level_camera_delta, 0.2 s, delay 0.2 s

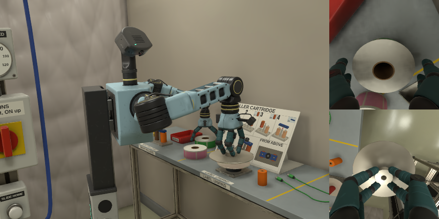R 207 355 1070, 0 100 0, -68 0 -74, 18, tips 19 -18 129, 19 16 129, -19 14 129, -19 -16 129. L 212 540 1857, -1 100 0, 99 1 -16, 112, tips 18 82 121, 19 -81 122, -19 -80 122, -19 81 122. Base. Camera 583, -1 18 98, 100 5 0

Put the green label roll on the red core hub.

R500499500500500500485t498514495i503473485m503480491r503525487 L500507500500500499500t500499500i500500499m500500499r500500499
